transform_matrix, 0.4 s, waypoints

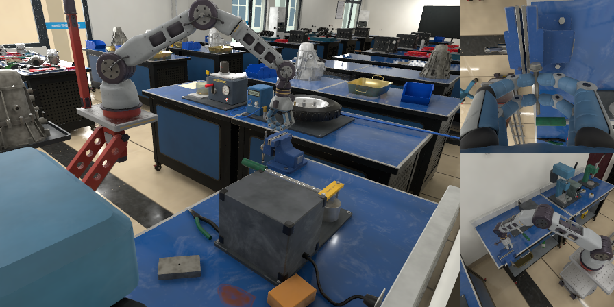R 606 -549 996, -1 3 -100, 0 -100 -3, 2, tips 18 -10 130, 18 8 130, -18 9 130, -18 -9 130. Camera -492 -1247 1456, 68 60 -41, 67 -74 2
matrix: 1.000 -0.005 -0.008 0.606 -0.005 -1.000 0.028 -0.549 -0.008 -0.028 -1.000 0.996; gripper: 0.002; thumb: 0.018 -0.010 0.130; index: 0.018 0.008 0.130; middle: -0.018 0.009 0.130; ring: -0.018 -0.009 0.130

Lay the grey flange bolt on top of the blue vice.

matrix: 1.000 -0.005 0.003 0.658 -0.005 -1.000 0.003 -0.542 0.003 -0.003 -1.000 0.952; gripper: 0.000; thumb: 0.018 -0.006 0.127; index: 0.018 0.000 0.126; middle: -0.018 0.000 0.125; ring: -0.018 0.000 0.125
